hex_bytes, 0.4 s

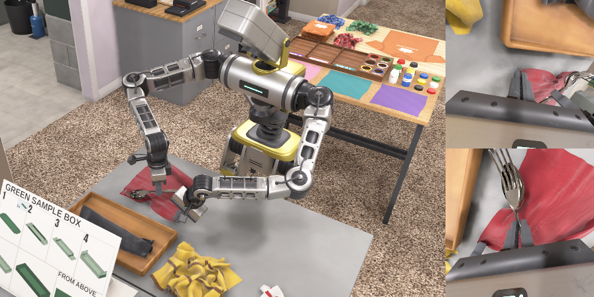R -173 1086 1206, 0 100 1, -22 -1 98, 7. L -96 1109 1100, -39 89 24, -76 -46 46, 3. Base. Camera 1952, 3 59 80, 100 -5 0

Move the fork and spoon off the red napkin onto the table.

82E8447D57FE7FD7C8FFF80080180081C805803F34800800800
